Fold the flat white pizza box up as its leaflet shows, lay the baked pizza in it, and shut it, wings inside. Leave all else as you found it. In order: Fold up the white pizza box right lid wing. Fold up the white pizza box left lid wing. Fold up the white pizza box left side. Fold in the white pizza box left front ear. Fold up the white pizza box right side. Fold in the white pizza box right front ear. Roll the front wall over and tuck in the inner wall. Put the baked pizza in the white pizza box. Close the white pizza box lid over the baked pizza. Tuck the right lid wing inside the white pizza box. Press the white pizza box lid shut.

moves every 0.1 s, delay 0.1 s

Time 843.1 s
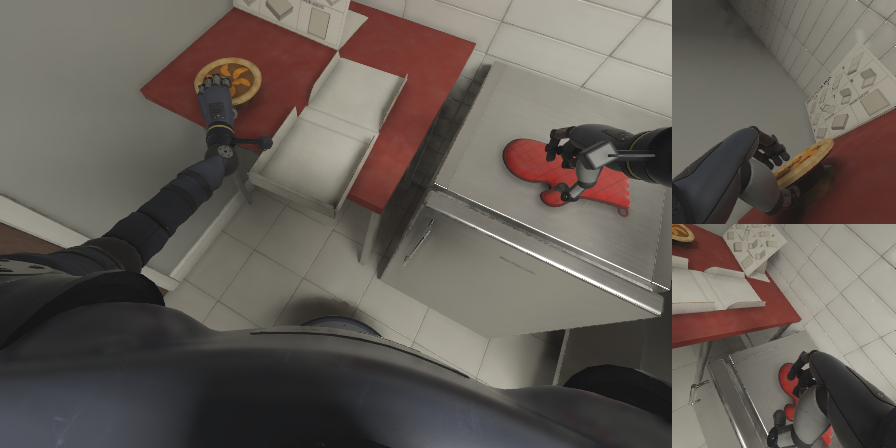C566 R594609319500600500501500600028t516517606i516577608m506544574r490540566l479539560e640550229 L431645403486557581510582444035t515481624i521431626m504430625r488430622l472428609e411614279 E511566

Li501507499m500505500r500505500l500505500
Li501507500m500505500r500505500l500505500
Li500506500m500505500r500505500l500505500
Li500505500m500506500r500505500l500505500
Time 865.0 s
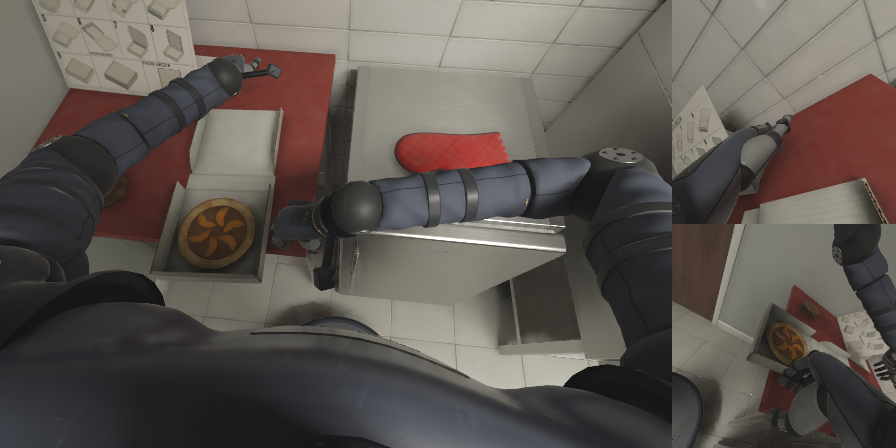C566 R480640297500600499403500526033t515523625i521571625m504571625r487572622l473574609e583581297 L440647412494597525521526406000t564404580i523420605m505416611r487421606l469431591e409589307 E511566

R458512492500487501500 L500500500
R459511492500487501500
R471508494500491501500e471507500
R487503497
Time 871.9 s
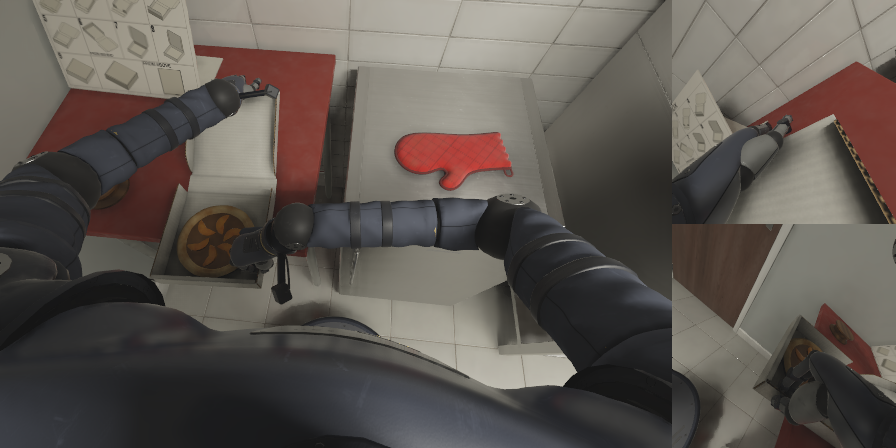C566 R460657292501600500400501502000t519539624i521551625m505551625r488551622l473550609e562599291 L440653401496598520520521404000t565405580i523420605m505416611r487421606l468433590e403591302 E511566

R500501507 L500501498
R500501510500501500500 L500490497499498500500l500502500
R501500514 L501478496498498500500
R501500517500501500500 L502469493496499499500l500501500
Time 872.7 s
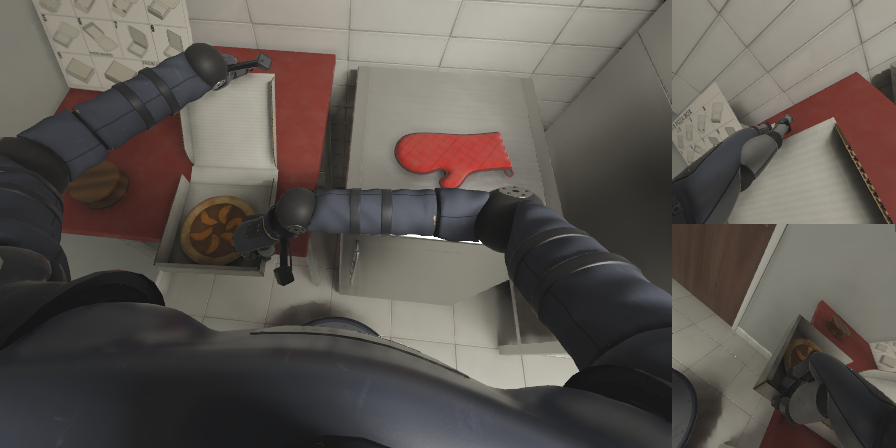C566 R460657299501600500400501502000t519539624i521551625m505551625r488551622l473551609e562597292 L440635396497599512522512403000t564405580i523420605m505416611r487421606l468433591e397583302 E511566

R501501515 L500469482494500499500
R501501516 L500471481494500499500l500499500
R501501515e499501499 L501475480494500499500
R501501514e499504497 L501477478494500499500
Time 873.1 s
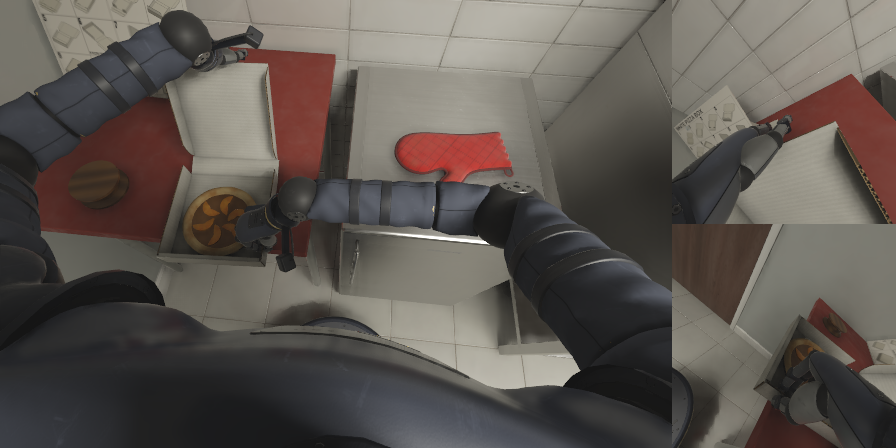C566 R461657305501600500400501502000t519539624i521551625m505551625r488551621l473551609e562595293 L440623387499600504522504403000t564405580i523420605m505416611r487421606l468432592e392577301 E511566

R502502513e499504497 L501479476494500499500l500500499
R502502514e499502498 L500482474494500499500
R502502514t502532484m499491495l500499500e499500500 L500485473494500498500
R502502514e498498502 L500488472494499498500
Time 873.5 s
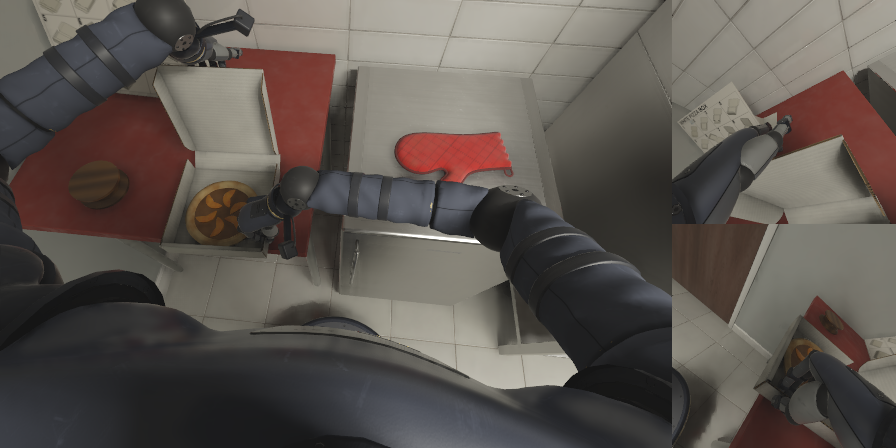C566 R461657310501600500400501502000t519539624i521551625m505551625r488551622l473551609e561596293 L441613375501600494522494403000t564405580i523420605m505416611r487421606l468431591e386572298 E511566

R502502515 L500491471494499499500
R502502515 L500494471494500499500l500501500
R502502515 L499497472494500499500
R503503515 L499500472494500499500
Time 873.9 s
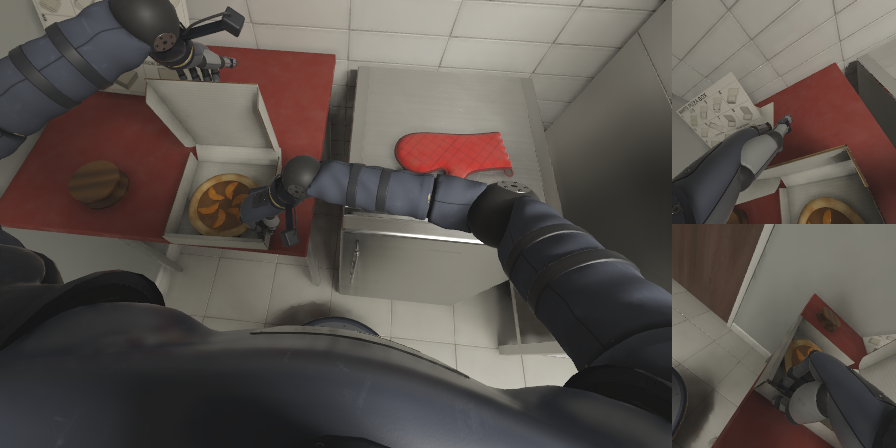C566 R461657315501600500400501502000t518539624i521551625m503551625r488551622l472550609e560595294 L441611363503599487522487403000t564405580i523420605m505416611r487421606l468431591e383570295 E511566

R503503515 L499503472494500499500
R503503515 L499506472493500499500
R502503514 L500508473494500498500
R502503511 L500512472495500498500l499501500
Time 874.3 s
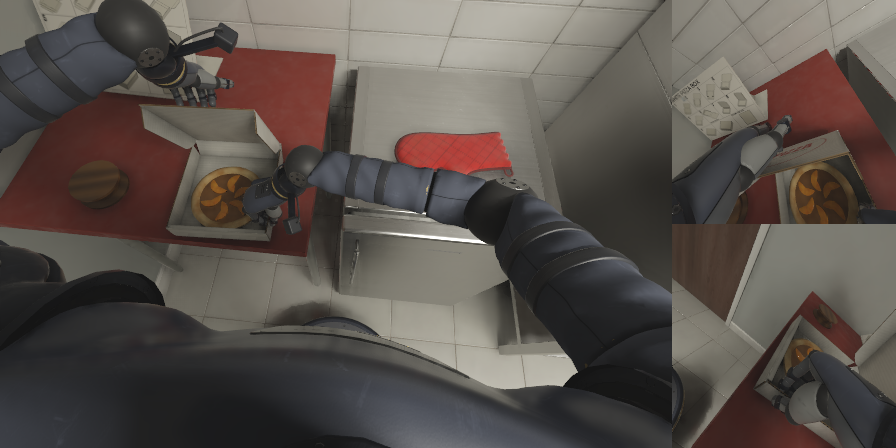C566 R462657320501600500400501502000t518539624i521551625m503551625r488551622l472550609e559595295 L440612351504598479522478405000t564405580i523420605m505416611r487421606l469431591e379568290 E511566

R502503508 L499514472496500499500
R501503505500501500500 L499509482
R501503504 Ll500499500
hold
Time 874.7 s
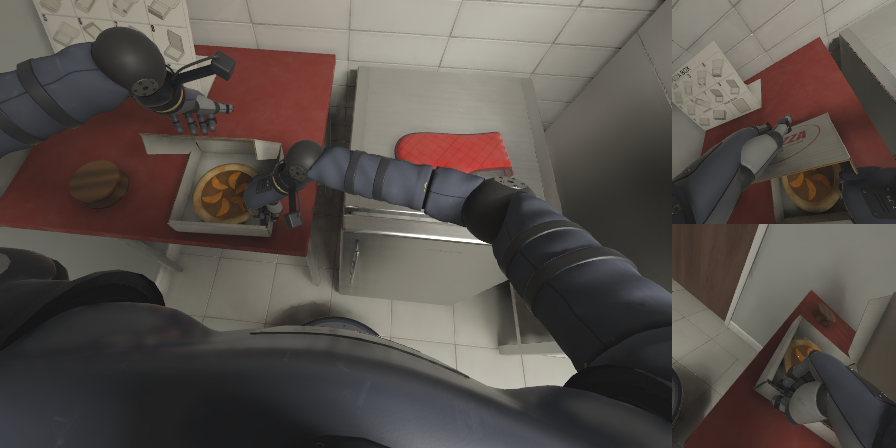C566 R462657322501600500400501502000t518539624i521551625m503551625r488551622l472550609e558594295 L440616341506597475521474406000t564405580i523420605m505416611r487421606l468432591e375566285 E511566

hold
Rm502491495l499499500 Lr500501499
hold
L500501501
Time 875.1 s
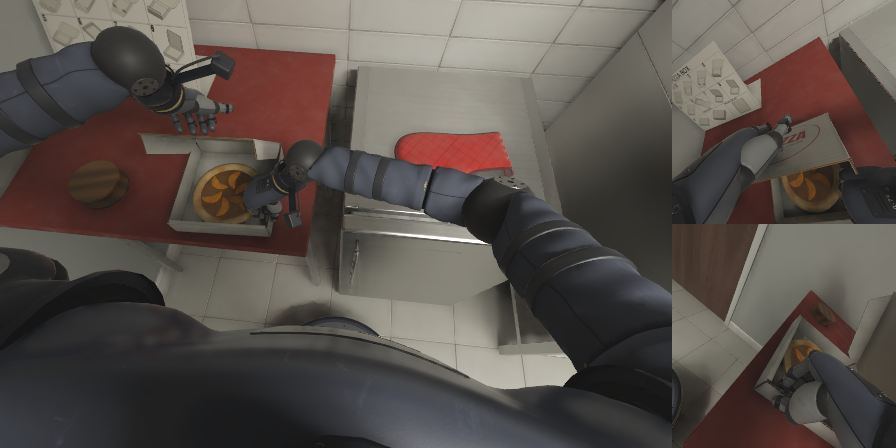C566 R462657322500600500400500502000t518539624i521551625m503551625r488551621l472550609e558594295 L440616341506597475521474406000t564405580i523420605m505416611r487422606l468431591e375566285 E511566

Ri498482492l500498499
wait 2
R500500500500500500500 Lr501500501
hold
L500500501r500499501
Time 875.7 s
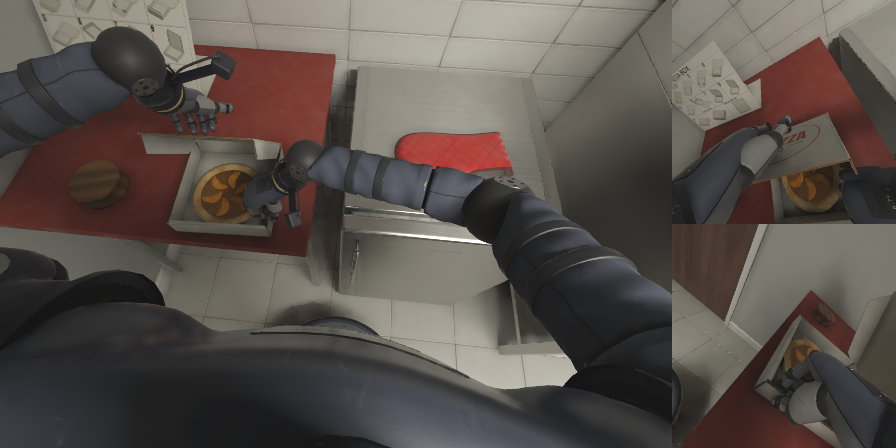C566 R462657322501600500400501502000t519539624i522551626m504551625r488550621l472549609e558594295 L440616341506597475521474406000t564405580i523420605m505416611r487422605l468431591e375566284 E511566

Ri497482491l501499500
R500500500500500500500
hold
hold
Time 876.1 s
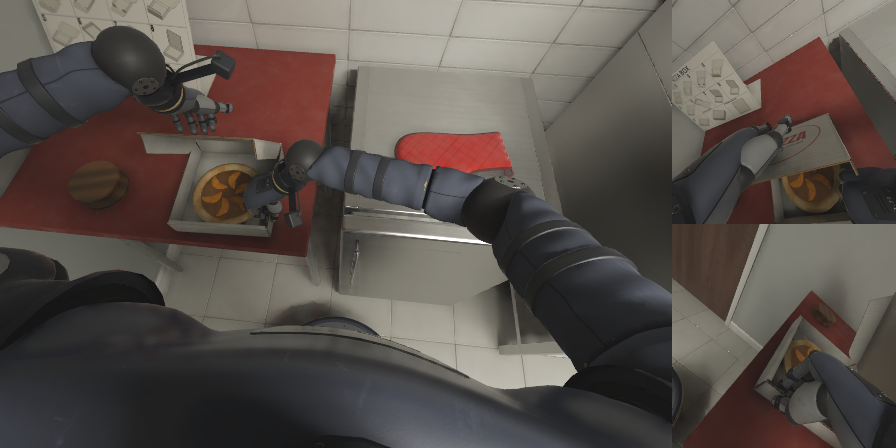C566 R462657322501600499400501501000t518539624i520551625m504551625r488550621l472549609e558594295 L440616342506597475521474406000t564405580i523420605m505416611r487421606l468431591e376566285 E511566

hold
Rt502523490i500487494m501493496r500498499
Rt500507498i500496499m500498499r500499500l501500500
Rt500499500i499501500m500501500r500501500l500501500 Lr500501500
Rt500498500i499502500m500502500r500503500l499502500
Rt500497500i500506501m500503500r500504500l500504500
Rt499497500i500507501m500505500r500506500l500505500
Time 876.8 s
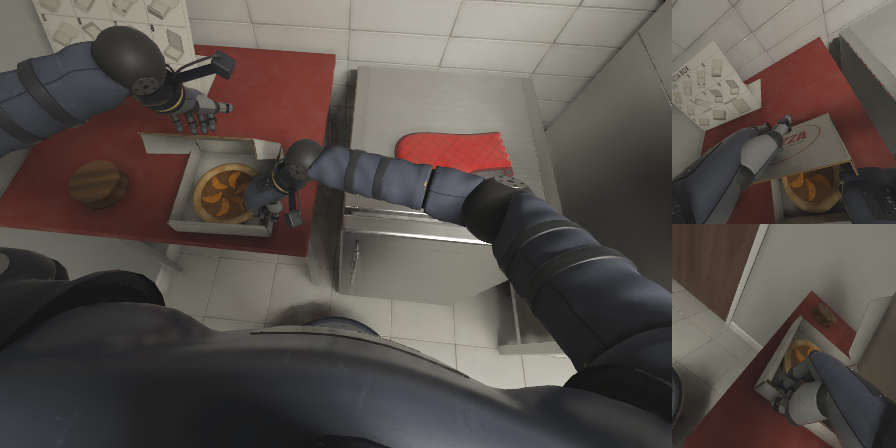C566 R462657322501600499400501502002t519536625i520553626m504553625r488552621l472550609e558594295 L440616342506597475521474406000t564405580i523420605m505416611r487422606l468431591e376566284 E511566

Rt498488499i499515500m500514500r500510500l500517500
Rt497483500i500515500m500519500r500520500l500522500
Rt497487500i501514499
Rm500509500r500510500l501510500
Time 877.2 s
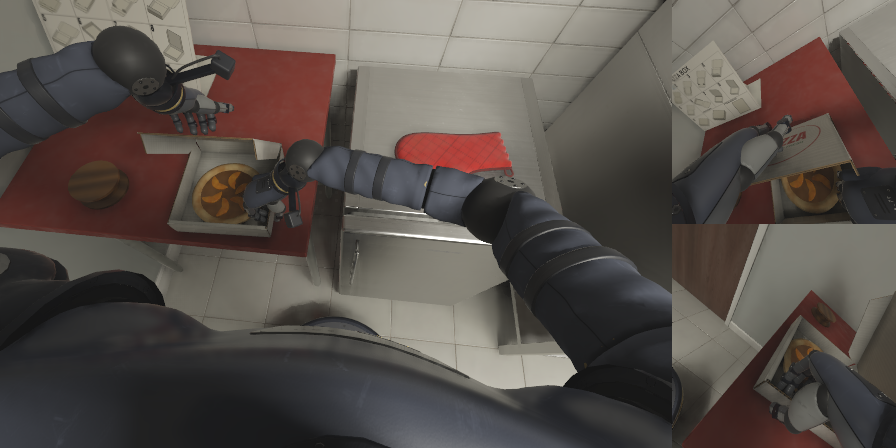C566 R462657322501600499400501502031t517523624i520569626m504569625r487568622l472570610e558594294 L440616342506597475521474406000t564405580i523420605m505416611r487422606l468431591e376566284 E511566

Rr500503500l500504500
Rr500501500l500502500
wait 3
Lr500500499
hold
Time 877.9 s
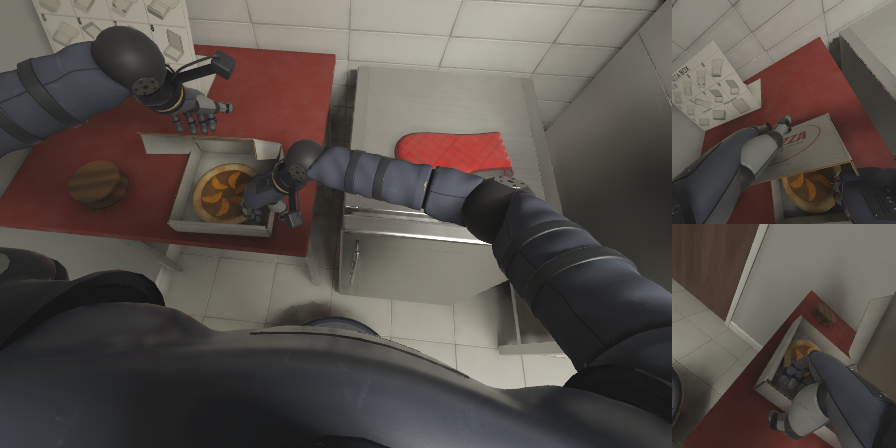C566 R462657322501600499400501502040t515519625i521574626m504574625r487575622l472576610e558594294 L440616342506597475521474406000t564405580i523420605m505416611r487422606l468431591e376566284 E511566

hold
hold
R501490501501501500500
R502481503501502501500 Lr499500501
R503475503
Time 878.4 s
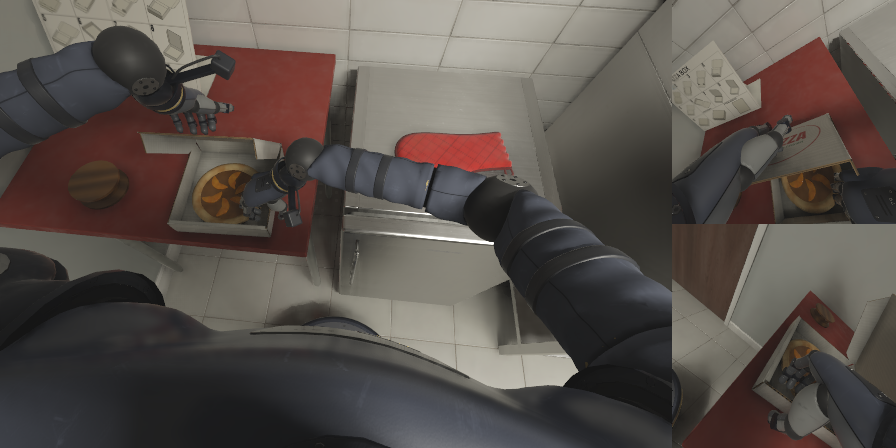C566 R463653323500600500400500503040t515519625i521574626m504574625r487575622l472576610e560593295 L440616342506597475521474406000t564405580i523420605m505416611r487422605l468431591e376566284 E511566

R506475501500501500500
R522480500500501500500 L502503499500502500500
R541488499 L503507496500503500500r501501500
R551493497 L503511489
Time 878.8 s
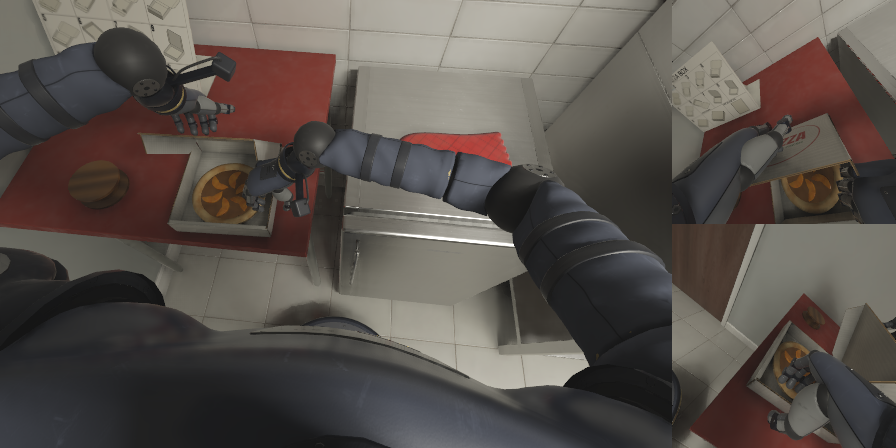C566 R472645323500600501400500505040t515519625i521574626m504574625r487575622l472577610e571590296 L441618341505597475519474405000t564405580i523420605m505416611r486422606l468431591e376566284 E511566

R550493497e545493492 L501514483
R531495498 L499520478
L498524477
R499501500 L497526479
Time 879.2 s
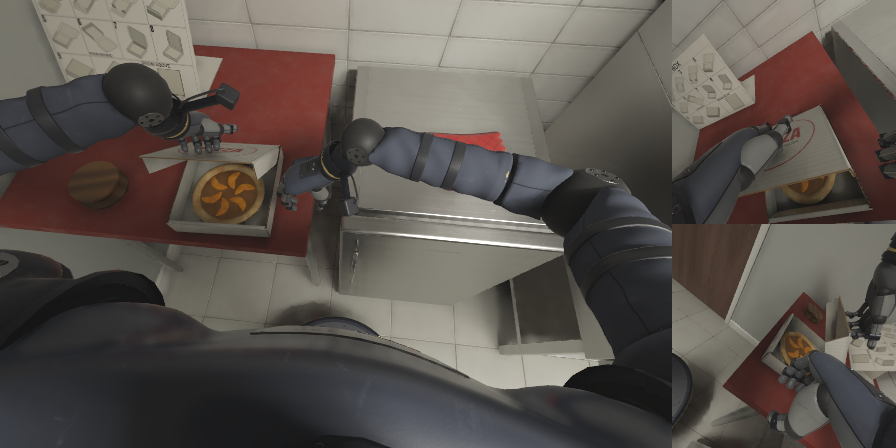C566 R485643322499600501400499505040t515519625i521574626m504574625r487575622l472577610e582588294 L440624334505597475519474405000t564405580i523420605m505416611r487422606l468431591e373566281 E511566

R498501501 L497525483
L499515490r500499500
L501505496
hold
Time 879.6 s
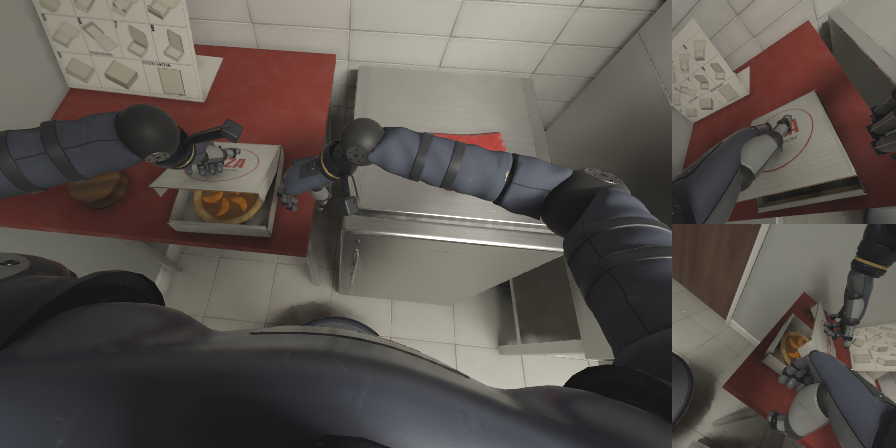C566 R485643322500600500400500505040t515519625i521574626m504574625r487575622l472577610e583588294 L440632328505597475519474405000t564405580i523420605m505416611r487422606l468431591e372566277 E511566

hold
hold
hold
hold
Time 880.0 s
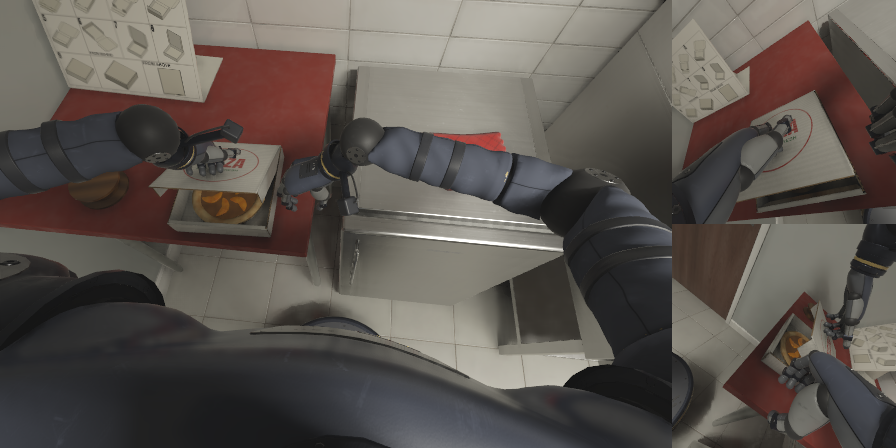C566 R485643322500600500400500505040t515519625i521574626m504574625r487575622l472577610e583588294 L440632328505597475519474405000t564405580i523420605m505416611r487421606l468431591e372566277 E511566

L500500499m499500500
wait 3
L500509496
L500518493m500501500
L500522492m501500500
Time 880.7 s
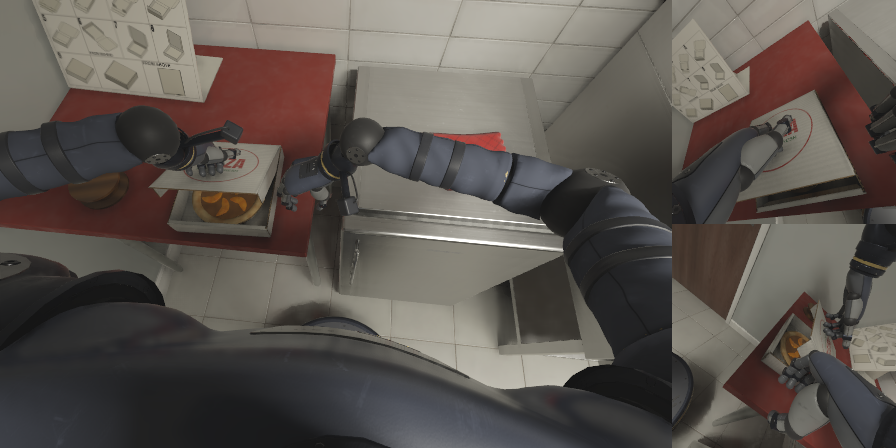C566 R485643322500600500400500505040t515519625i521574626m504574625r487575622l472577610e583588294 L440633327505597475519474405000t564405580i523420605m504416611r487421606l468431591e372566277 E511566

L499521493
L499518495
L500516496
L500515497
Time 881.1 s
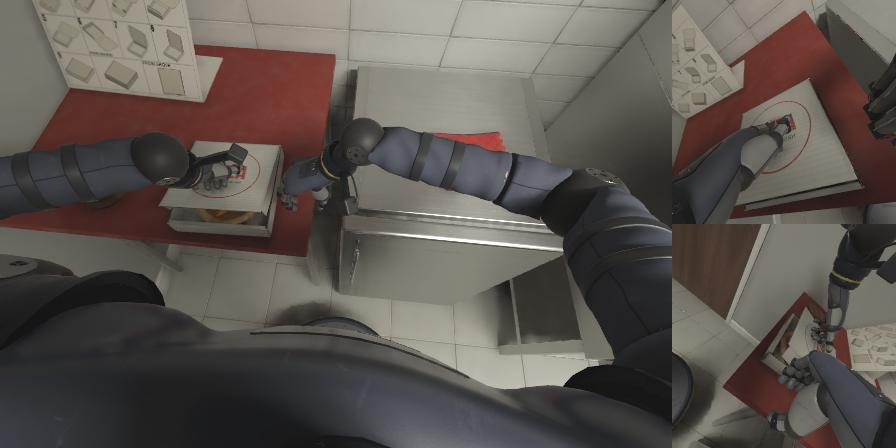C566 R485643322500600500400500505040t515519625i521574626m504574625r487575622l472577610e583588294 L440643324505597475519474405000t564405580i523420605m505416611r487421606l468431591e373569276 E511566

L500515497
L500513497
L500512497
L499512498
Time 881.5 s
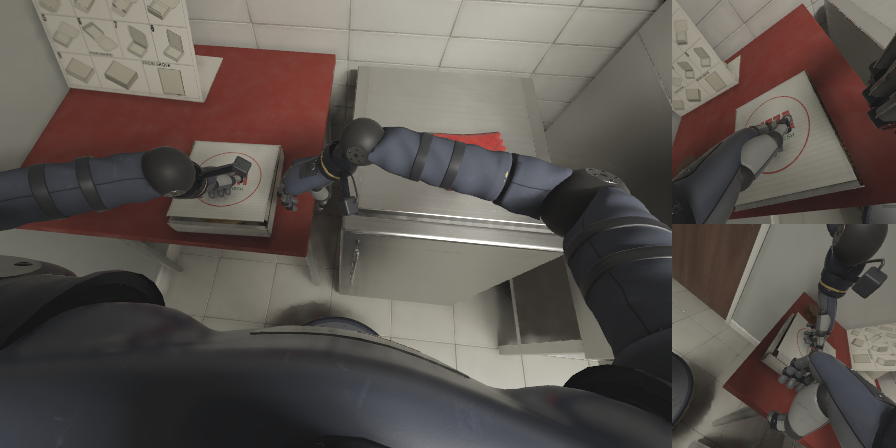C566 R485643322500600500400500505040t515519625i521574626m504574625r487575622l472577610e583588294 L440649323505597475519474405000t564405580i523420605m505416611r487421606l468431591e373572276 E511566

L499511499
L500506500
hold
hold
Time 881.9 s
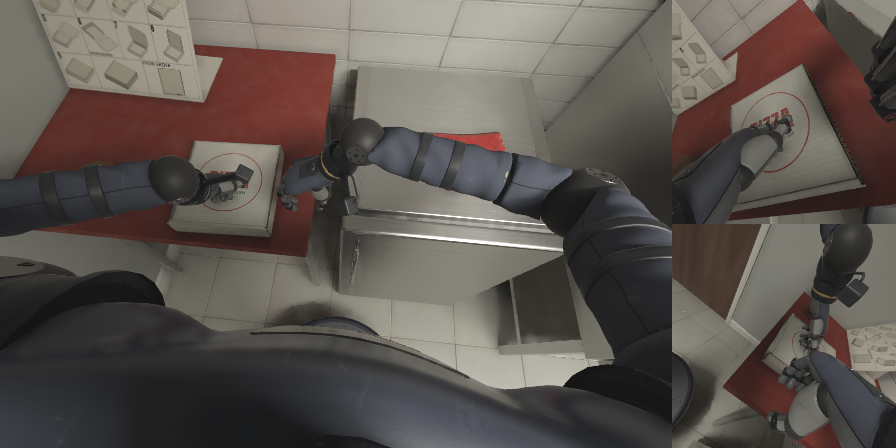C566 R485643322500600500400500505040t515519625i521574626m504574625r487575622l472577610e583588294 L440652323505597475519474405000t564405580i523420605m505416611r487421606l468431591e374573276 E511566

L500491500
L500482500
L500477500
L500475500
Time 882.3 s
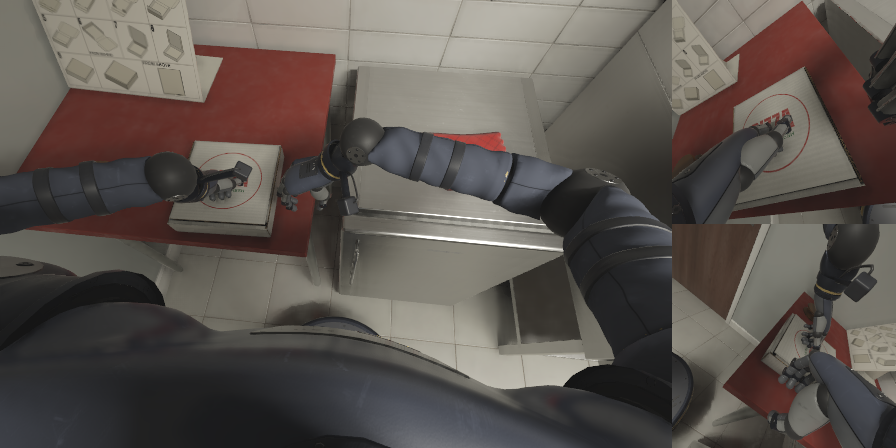C566 R485643322500600500400500505040t515519625i521574626m504574625r487575622l472577610e583588294 L440648323505597475519474405000t564405580i523420605m505416611r487421606l468431591e373570275 E511566

L500471500m499499501
L500469500
L500466500
L500467500
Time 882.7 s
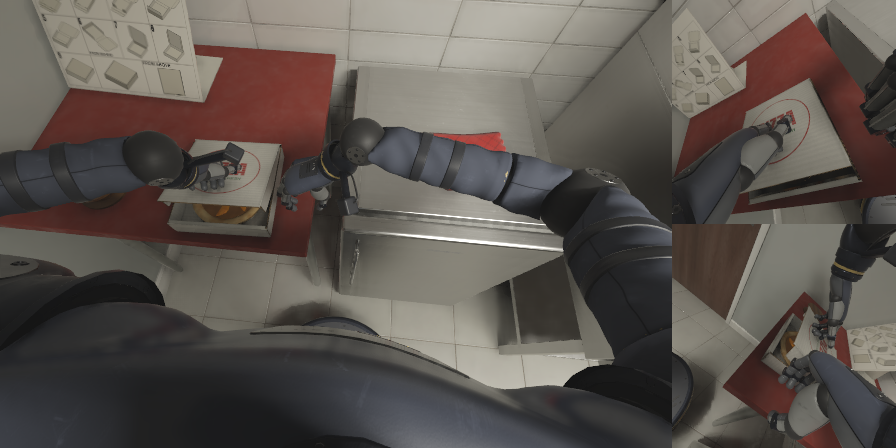C566 R485643322500600500400500505040t515519625i521574626m504574625r487575622l472577610e583588294 L440635323505597475519474405000t564405580i523420605m504415612r487421606l468431591e371564275 E511566

L500479499m501501499
hold
L500500500
hold
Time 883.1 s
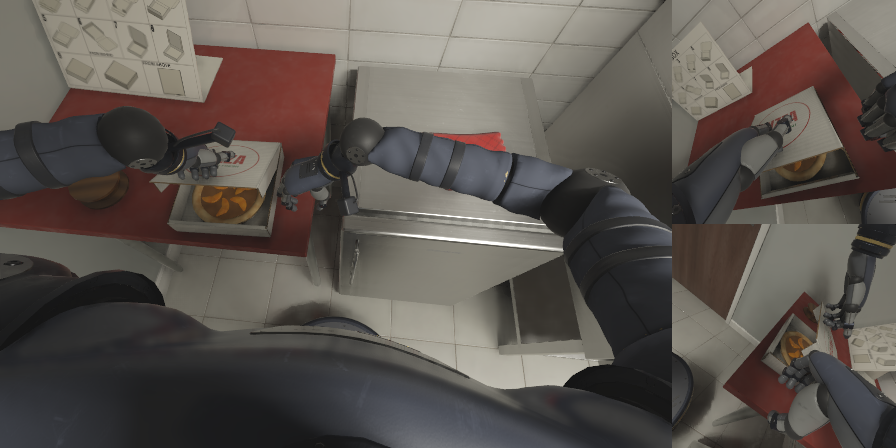C566 R485643322500600500400500505040t515519625i521574626m504574625r487575622l472577610e583588294 L440628323505597475519474405000t564405580i523420605m505416611r487421606l468431591e370562275 E511566

L501502500
L500514498
L499528496
L499533495
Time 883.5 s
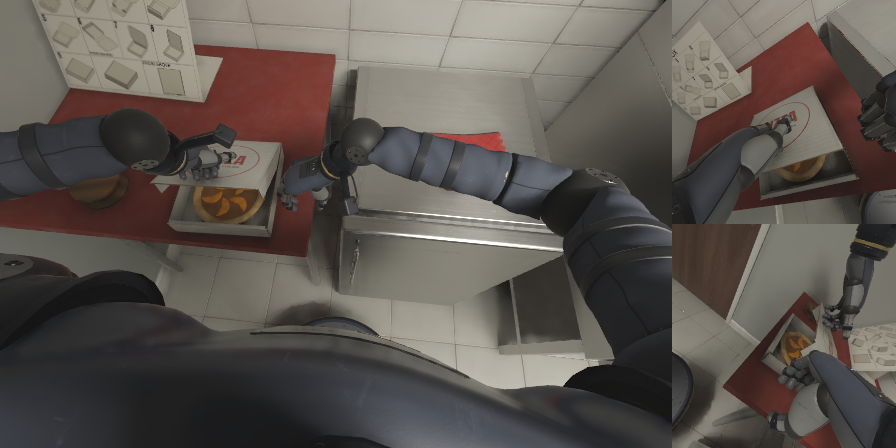C566 R485643322500600500400500505040t515519625i521574626m504574625r487575622l472577610e582588294 L439632322505597474519474405000t564405580i523420605m505416611r487421606l468431591e371564274 E511566

L499531495
L499527495m499499501
L500524496
L501521497e503508502
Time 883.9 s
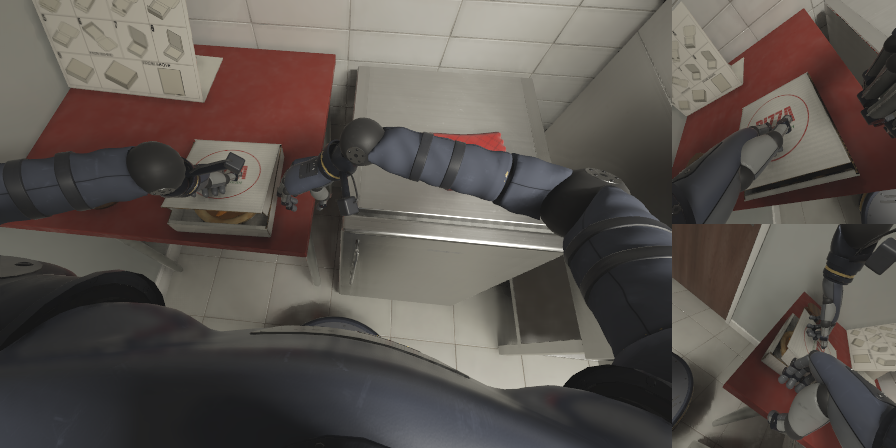C566 R485643322500600500400500505040t515519625i521574626m504574625r487575622l472577610e583588294 L439645320505597474519474405000t564405580i523420605m505416611r487421606l468431591e372569274 E511566

L500518498e503506503
L500515499
L500512499
L500507499m501500500
